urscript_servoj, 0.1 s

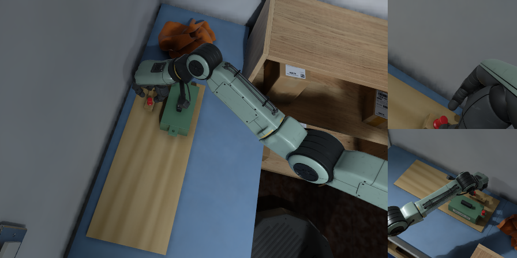R joints -9 53 49 15 -65 -25, 864 194 932, 5 1 -100, 85 52 5, 14, tips 20 33 148, 20 80 150, 8 53 89, -13 48 80. Torso joints 626. Camera 518 455 1684, 21 -36 -91, -65 -74 14
servoj([-0.1610, 0.9169, 0.8577, 0.2611, -1.1285, -0.4281])
rq_move(223)
set_thumb([0.020, 0.033, 0.148])
set_index([0.020, 0.080, 0.150])
set_middle([0.008, 0.053, 0.089])
set_ring([-0.013, 0.048, 0.080])
set_torso([0.626])

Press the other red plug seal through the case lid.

servoj([-0.1610, 0.9141, 0.8393, 0.2638, -1.1076, -0.4345])
set_thumb([0.020, 0.032, 0.148])
set_index([0.021, 0.080, 0.150])
set_ring([-0.013, 0.048, 0.079])
